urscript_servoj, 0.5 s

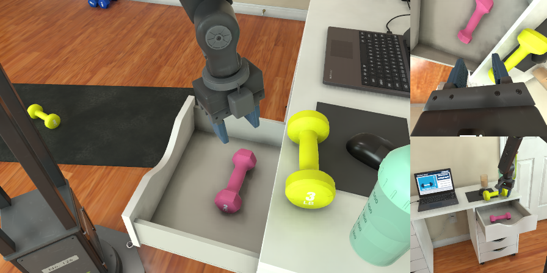R joints 23 52 102 0 15 68, 415 -227 222, 18 -7 -98, 98 -2 18, 50. Camera 192 -555 596, 31 63 -72, 89 -46 -2
servoj([0.3968, 0.9108, 1.7792, 0.0039, 0.2558, 1.1947])
rq_move(119)

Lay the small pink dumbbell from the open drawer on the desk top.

servoj([0.2823, 1.1272, 1.6782, -0.0114, 0.0825, 1.9186])
